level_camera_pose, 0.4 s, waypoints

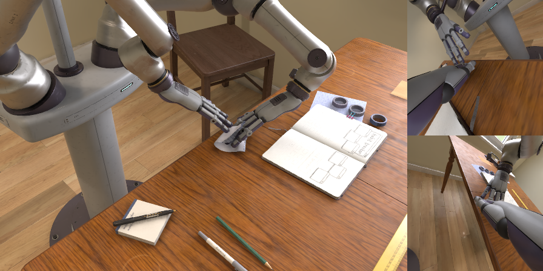R -55 667 815, -9 100 0, 100 9 2, 35, tips 61 114 82, 34 160 104, 5 171 109, -22 160 106. L 169 713 807, -2 98 -17, 96 7 26, 33, tips 61 -114 82, 33 -158 105, 6 -170 111, -22 -160 106. Camera 1441, 0 65 76, 100 0 0
R486667454491600500600509502035t500500500i500500500m500500500r500500500 L542678452498598483596507526033t500500500i500500500m500500500r500500500

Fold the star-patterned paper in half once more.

R487667453491600496600509502035 L544677452501599483596503527029t500500501i500503504m500506507
